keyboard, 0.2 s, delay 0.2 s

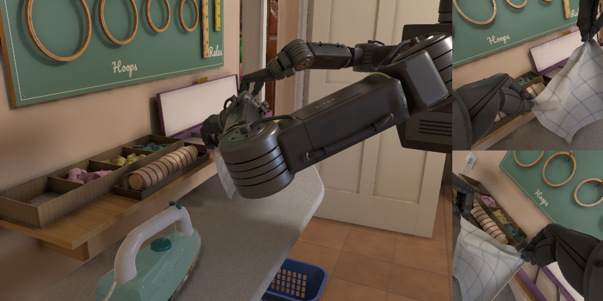R 57 214 1146, -32 95 4, -94 -32 14, 0, tips 12 38 104, 15 44 106, 2 39 105, -11 39 102, -23 40 91. L -21 290 993, 1 85 52, 77 33 -55, 0, tips 12 -40 103, 19 -44 106, 3 -36 104, -11 -39 102, -23 -39 92. Base. Camera 1366, 0 30 95, 100 0 0

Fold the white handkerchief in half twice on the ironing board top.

R> a4 f7 w6 l1 L> a8 r12 w1 k5 e2 j3
